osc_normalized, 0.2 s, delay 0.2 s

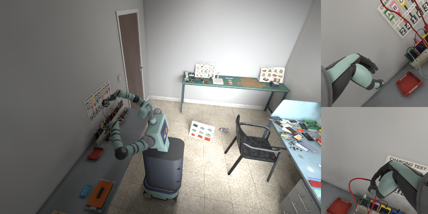R 585 26 1276, 20 56 -80, 98 -6 21, 0, tips 15 32 91, 16 43 92, 6 37 56. L 510 239 1142, 34 0 -94, -94 0 -34, 29, tips 12 -19 104, 18 -60 106, 3 -60 105. Base. Camera -260 1188 2147, 19 -81 -55, -98 -22 -1

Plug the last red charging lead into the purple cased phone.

[0.000, 0.000, 0.000, 0.000, 0.000, 0.000, 0.99, 0.000, 0.000, 0.000, 0.000, 0.000, 0.000, 0.000, 0.000, 0.000, 0.000, 0.000, 0.000, 0.000, 0.000, 0.000, 0.29, 0.000, 0.000, 0.000, 0.000, 0.000, 0.000, 0.000, 0.000, 0.000, 0.000, 0.000, 0.000]
